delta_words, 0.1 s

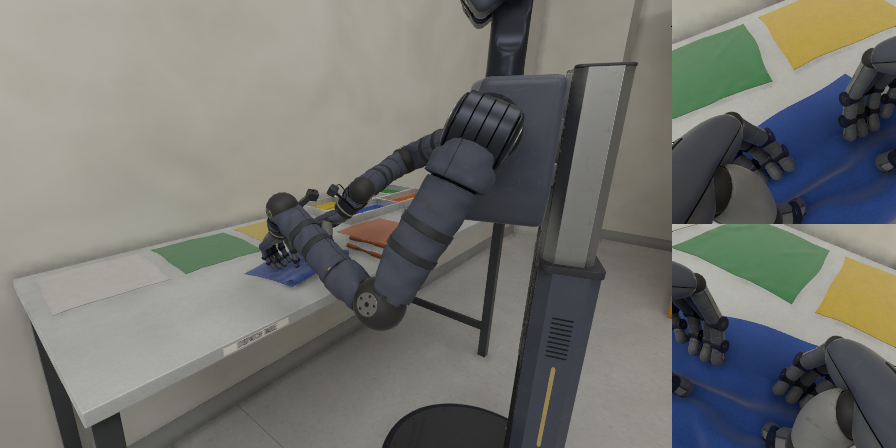R -59 385 1001, -20 93 -32, -78 5 62, 26, tips 15 26 124, 21 67 125, 4 68 125, -13 68 122, -28 70 109. L -121 385 933, 31 92 23, 69 -5 -73, 26, tips 15 -26 125, 21 -67 125, 4 -68 126, -13 -68 122, -27 -70 110. Base. Camera 1211, 0 29 96, 100 0 0

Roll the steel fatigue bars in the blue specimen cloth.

R right 5 near 5 open 7t499494500i500502500m500501500r500502500l500502500 L right 5 down 1 near 5 tipaway 0 open 7t500505500i500498500m500498500r500498500l500498500
